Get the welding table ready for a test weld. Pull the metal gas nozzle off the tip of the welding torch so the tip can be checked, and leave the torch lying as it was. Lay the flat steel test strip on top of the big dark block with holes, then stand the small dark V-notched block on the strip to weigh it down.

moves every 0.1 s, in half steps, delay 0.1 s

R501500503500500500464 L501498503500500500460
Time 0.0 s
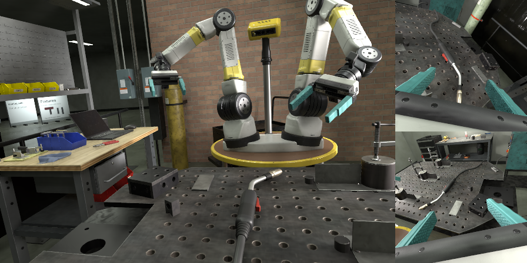C511 R471508503519548414403495476110e537435565 L579528436420550466449475582110e631434522

R504502495 L499502502501500498460
R509506484500502500500 L497504503502500496460
R517512464503504499500 L494508504502500494500
R526522441504504500500 L493512506501500492460
R533530423506506500500 L491518505503500488480
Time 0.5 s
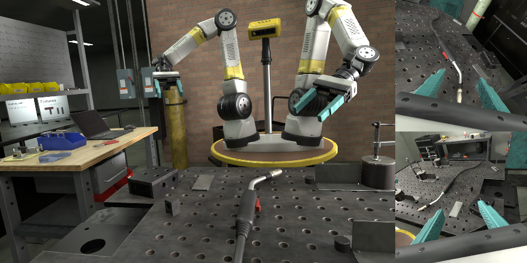C511 R474510497517550415403496477074e538435566 L577530436422553467448475582070e631434523

R539532414506506500500 L489522506506500485500
R541534411506508500500 L485526509507500483500
R539536410509510499500 L483528510508500481500
R538536412509510499500 L483530510508500480500
R540536413507510499500 L484532508506500479500
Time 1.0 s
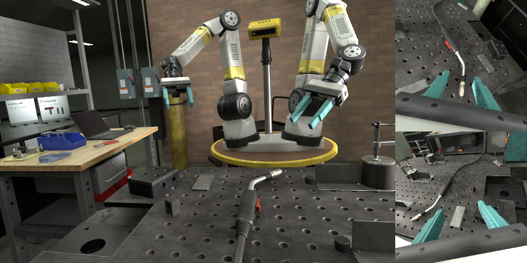C511 R484520472512556418401498484074e540436566 L573537438431566470445479581052e630434523

R540538413509510499500 L483532510506500479500
R539538410509510499500 L483530510508500480500
R539538410509510499500 L483530510508500480500
R538540412509510499500 L483530510508500480500
R538540412511512500500 L485530511506500479500
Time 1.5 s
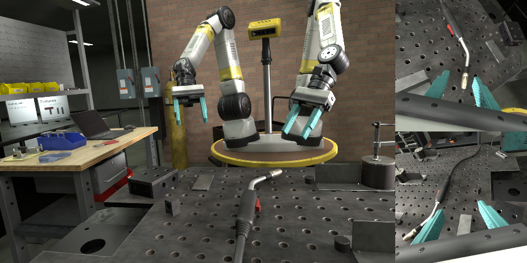C511 R494531447506563422400500492074e532434558 L569546440445580475441484579052e629433520

R538540412511512500500 L485530511506500479500
R538540412511512500500 L484528508508500480500
R538540412512514498500 L484530508508500480500
R536536422512514498500 L485526509507500483500
R529528439509510499500 L488520508506500485500
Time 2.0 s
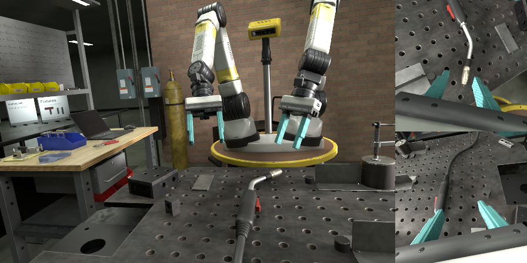C511 R504543423498571430400501504074e521435537 L564554442462590482439490579052e627434510

R524524447507508499500e501510429 L492518510505500487500
R525528443509510499500e518512419 L490518509503500486500
R531534428511512500500e529518402 L488522508505500483500
R532538420513514501500e527526397 L488526508508500481500
R531538424513514499500e519532404 L489524506506500485500e462506467
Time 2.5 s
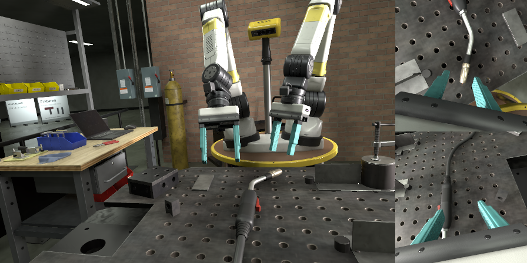C511 R511552405492578438401501514074e522438515 L560560444475596486438495579052e623436501

R532536433513514499500 L491518507505500487500e450502484
R531536435513514499500 L490514509503500488500e447502492
R530536432512514498500 L491514507503500488500e451502493
R524530447509510499500 L493510506504500491500e460504492
R517518468507506499500 L496506505503500493500e470504494
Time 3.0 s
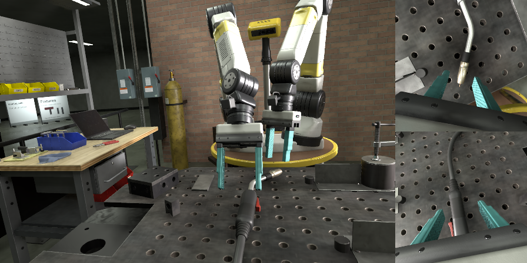C511 R519563386486585450404500527074e526448491 L558565445487599491438499579052e612436497

R508506486503504499500 L498504504
R502500496
hold
hold
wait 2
L500498504
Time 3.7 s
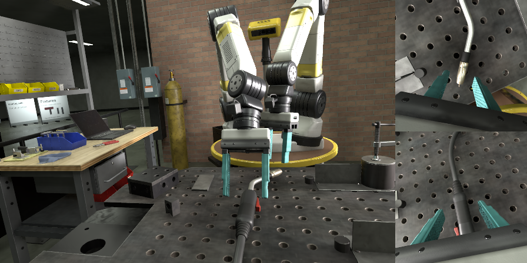C511 R521565383485587452404500529074e527452485 L557566445489599492438500579052e608437496

R500498504
L500498504
hold
hold
R501508498 L497508501
R500518496 L496520498
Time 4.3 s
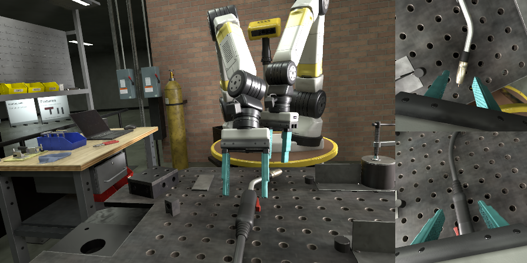C511 R521565383485587452404500529074e527451485 L557566446489599492438500579052e608437497

R499530491500498500500 L494530498500498500500e469510481
R500534489 L493536497e460512482
R499534493 L493534497e460512482
R499528493 L494530498e464512483
R498524495 L496524498e470510488
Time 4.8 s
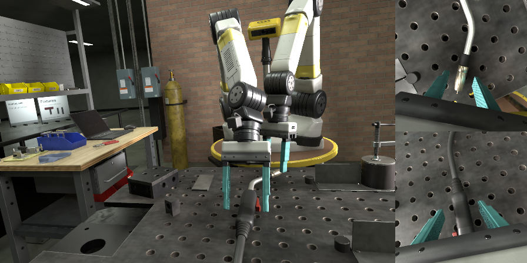C511 R520573380486587452404500528074e528455480 L555574444489599492437500578052e600439493

R500518496 L496518498
L498510499
hold
R501498503 L501498503
R501500503500500500460 L501498503500500500460
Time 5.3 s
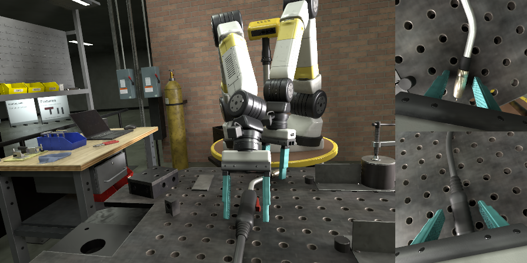C511 R520577379486587452404500529074e529458477 L554579444489599492437500578052e596441491

R501500503500500500460 L501500503500500500460
R500498500500500500460 L501500503500500500460
Le490502503
hold
R500500504499500502460 L499498502498500499463
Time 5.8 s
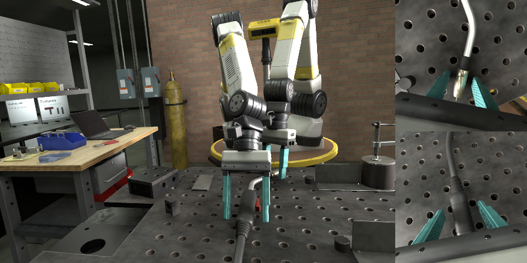C511 R520577379486587452404500529062e528458477 L555579444489599492437500578038e595441491

R501500503499500502460
R501498503500500500500
hold
hold
hold
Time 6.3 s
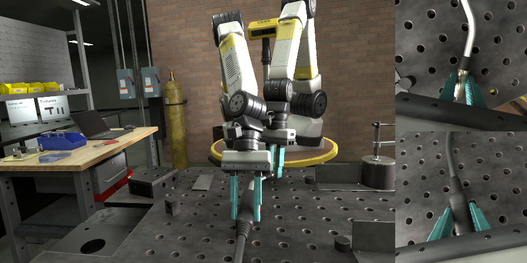C511 R520577379486587452404500529037e529458477 L554579444490599491437500578022e594440492

hold
L508498507
L516498515
L525500523e506494511
L531500530503500499500e505494515
L536502534e506494517
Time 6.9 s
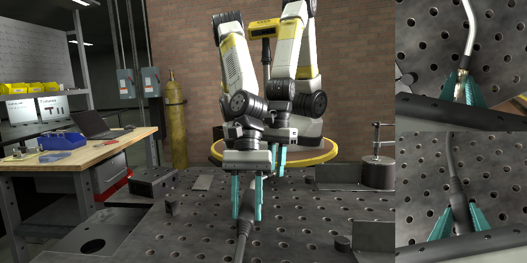C511 R520577380486587453404500529037e529458477 L557578445488599489437501578021e596440493

L538502539e508492518
L546500547e517490522
R497498497 L545496542e528488522
L538496533e526492517
L530498523
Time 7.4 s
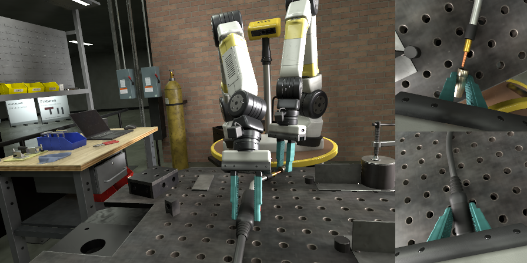C511 R520577379486587452404500529037e529458477 L567578454489599491437500578021e601437500

L516498513
hold
hold
hold
R500498500500500500537 L493492506
L483484510
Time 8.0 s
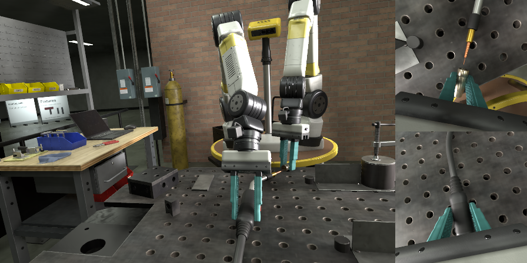C511 R520577379486587452404500529037e529458477 L570578457489599491437500578021e603436501

L465474516e486496529
R501500503 L450468516e474496537
L438474505e455502527
R501498503 L429484488e436510513
R499490502 L425496478e424518501
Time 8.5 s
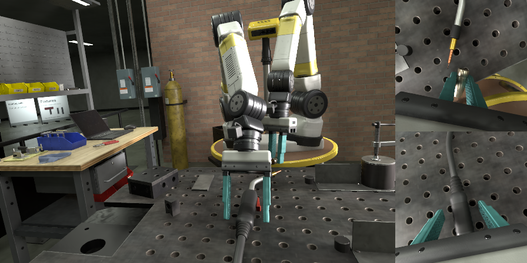C511 R520577379486587452404500529074e528458477 L559572459489599491437500578021e599435509

R499478502 L425504476
R499460502 L441510480
R498446504 L461512489
R491440507 L479516498
R482444508 L492522503
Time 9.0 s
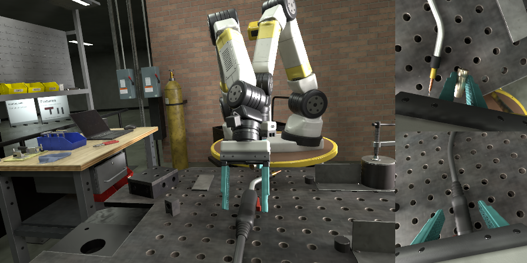C511 R519569379486587452404500529074e526455481 L542574454490599492437500578021e582440508

R481462505 L500522504
R483480504 L504518506
R492492503 L505510504
hold
hold
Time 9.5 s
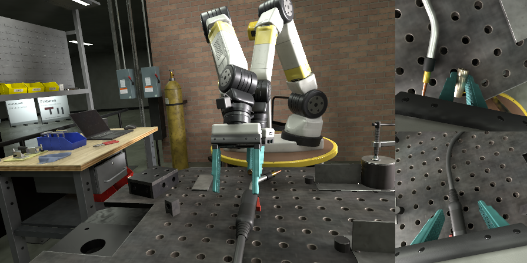C511 R515561380486587452404500529074e521452486 L541579454489599491437500578022e579442505

hold
hold
hold
R502500501
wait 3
R494498510500500500508 L501500503500500500523
R480498522
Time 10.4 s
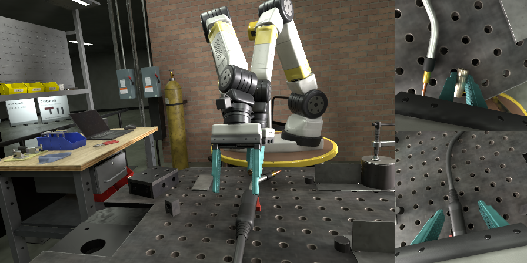C511 R515561380486587452404500529074e521452486 L541579454489599491437500578021e579442505

R459498537
R444498553
R437500569
R439502581500498500500 L502496501
R450504592502498501500 L502488501
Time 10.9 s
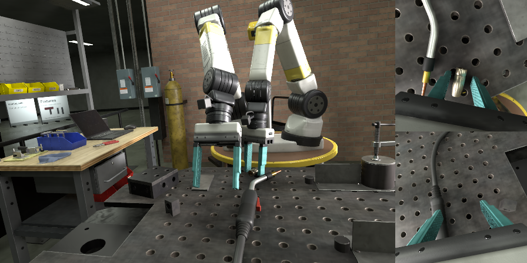C511 R503561392486587452404500529082e515448495 L541579454489599492437500578044e579442505

R462506599504498500500 L502474501
R480508602505496498500 L504454500
R494510605505496498500 L510436496
R506512606506496500500 L524428488
R516514604507496499500 L541430480
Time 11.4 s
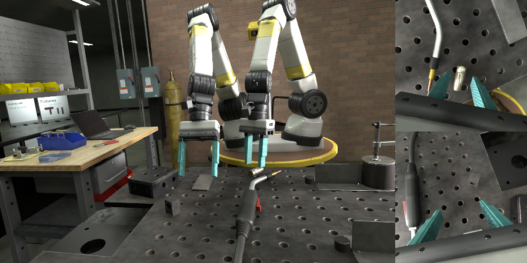C511 R494563419488588454403500526082e511442513 L542570454489599491437500578044e585439510

R518514598507498499500 L550440473
R515512586505498498500 L551452471
R511508563504498500500 L541468478
R508506540504498500500 L525480486
R505502519 L513490494
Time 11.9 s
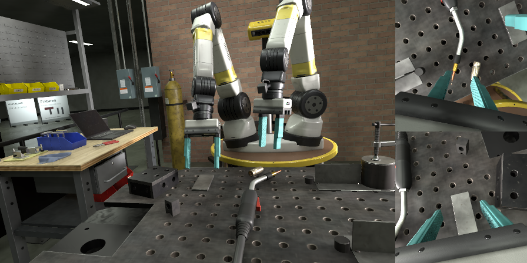C511 R498567442490590458403500523082e515437526 L553555447489599492437500578044e600435511

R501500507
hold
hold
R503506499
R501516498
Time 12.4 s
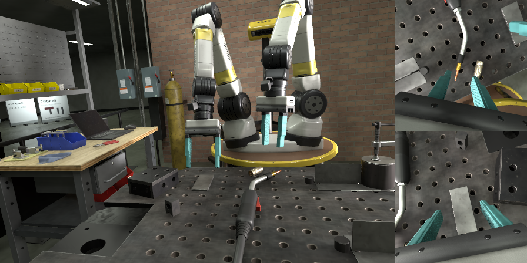C511 R498567445490591459403500523082e515437527 L555554446489599492437500578044e601434511

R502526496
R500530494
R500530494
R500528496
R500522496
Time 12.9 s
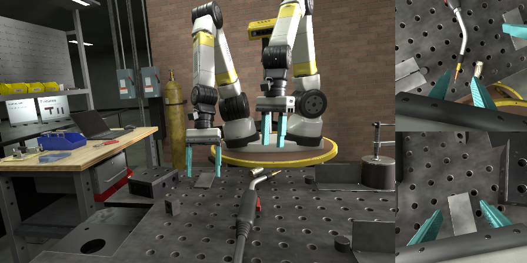C511 R498575443491591459403500523082e515439518 L555554446489599491437500578044e601434511

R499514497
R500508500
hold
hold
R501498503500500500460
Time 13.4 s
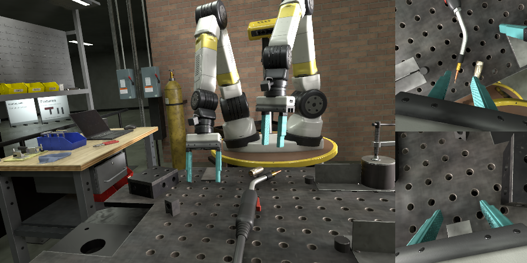C511 R498578442491591459403500523082e519440511 L555554446489599491437500578044e601434511

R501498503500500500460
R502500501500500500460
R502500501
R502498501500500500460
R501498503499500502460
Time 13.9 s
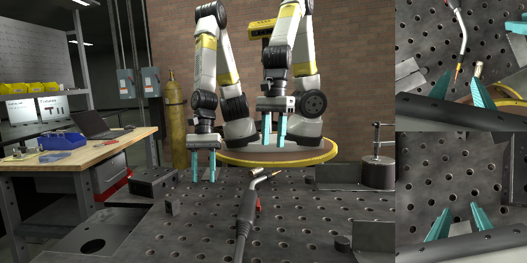C511 R498578442491591459403500523042e518440511 L555554446489599492437500578044e601434511

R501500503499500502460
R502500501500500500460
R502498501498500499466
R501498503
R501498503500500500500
